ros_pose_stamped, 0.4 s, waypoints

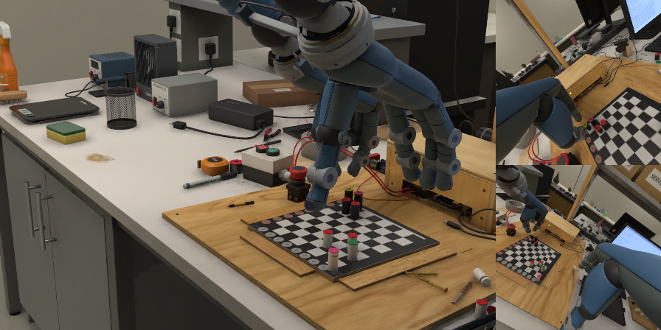R 638 -283 217, 0 0 -100, 100 0 0, 154, tips 26 -17 196, 37 167 199, 7 168 200, -22 168 194. L 884 48 92, 0 0 -100, -98 17 0, 3, tips 27 -53 196, 30 -94 198, 11 -70 117, -19 -65 104. Camera -33 -989 583, 52 78 -34, 83 -55 0
right_pose: {position: {x: 0.6385, y: -0.2833, z: 0.2167}, orientation: {x: -0.707, y: -0.707, z: 0.000, w: 0.001}}
right_gripper: {position: 0.1536}
right_thumb: {thumb_x: 0.0263, thumb_y: -0.0172, thumb_z: 0.1964}
right_index: {index_x: 0.0371, index_y: 0.1670, index_z: 0.1985}
right_middle: {middle_x: 0.0070, middle_y: 0.1678, middle_z: 0.1996}
right_ring: {ring_x: -0.0221, ring_y: 0.1684, ring_z: 0.1937}
left_pose: {position: {x: 0.8841, y: 0.0478, z: 0.0916}, orientation: {x: 0.643, y: -0.766, z: 0.001, w: 0.000}}
left_gripper: {position: 0.0030}
left_thumb: {thumb_x: 0.0272, thumb_y: -0.0531, thumb_z: 0.1960}
left_index: {index_x: 0.0300, index_y: -0.0939, index_z: 0.1976}
left_middle: {middle_x: 0.0107, middle_y: -0.0701, middle_z: 0.1166}
left_ring: {ring_x: -0.0186, ring_y: -0.0649, ring_z: 0.1039}

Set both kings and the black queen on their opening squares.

right_pose: {position: {x: 0.6389, y: -0.2832, z: 0.2165}, orientation: {x: -0.707, y: -0.707, z: 0.000, w: 0.001}}
left_pose: {position: {x: 0.8946, y: 0.0430, z: 0.0543}, orientation: {x: 0.642, y: -0.766, z: 0.000, w: 0.000}}
left_gripper: {position: 0.0148}
left_thumb: {thumb_x: 0.0265, thumb_y: -0.0450, thumb_z: 0.1979}
left_index: {index_x: 0.0281, index_y: -0.1037, index_z: 0.1996}
left_middle: {middle_x: 0.0103, middle_y: -0.0701, middle_z: 0.1201}
left_ring: {ring_x: -0.0191, ring_y: -0.0644, ring_z: 0.1063}
